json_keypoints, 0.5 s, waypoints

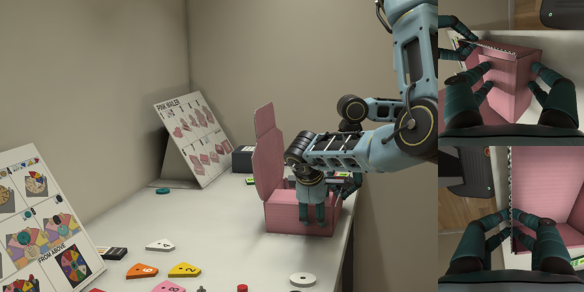R 262 -84 855, 11 2 -99, 99 13 11, 0, tips 18 -7 129, 19 6 128, -19 6 128, -19 -6 129. L 282 84 867, 9 -68 -73, -10 73 -68, 64, tips 19 40 131, 19 -40 131, -19 -40 131, -19 39 131. Base. Camera -57 1260 1263, 44 -88 -20, -90 -44 -4
{"right": {"points": [249.3, -85.5, 974.2, 252.3, -84.9, 853.8, 272.0, -82.4, 856.0], "thumb": [18.1, -6.6, 129.0], "index": [18.6, 6.1, 128.3], "middle": [-18.6, 6.3, 128.3], "ring": [-18.6, -6.0, 128.7]}, "left": {"points": [271.1, 165.4, 954.9, 277.7, 114.8, 838.4, 286.2, 53.9, 895.6], "thumb": [18.6, 40.2, 131.2], "index": [18.6, -40.0, 130.9], "middle": [-18.6, -40.1, 130.9], "ring": [-18.6, 39.2, 131.2]}, "base": [0.0, 0.0, 0.000]}

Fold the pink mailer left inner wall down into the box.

{"right": {"points": [249.4, -85.4, 971.2, 252.1, -84.8, 850.8, 271.8, -82.3, 852.9], "thumb": [18.0, 10.4, 120.0], "index": [19.6, -22.9, 107.3], "middle": [-17.6, -23.7, 106.3], "ring": [-17.6, 24.9, 105.7]}, "left": {"points": [276.8, 130.4, 956.5, 278.6, 114.7, 832.1, 287.3, 48.7, 861.9], "thumb": [18.6, 35.9, 131.1], "index": [18.6, -33.2, 130.7], "middle": [-18.6, -33.3, 130.7], "ring": [-18.6, 32.0, 130.8]}}
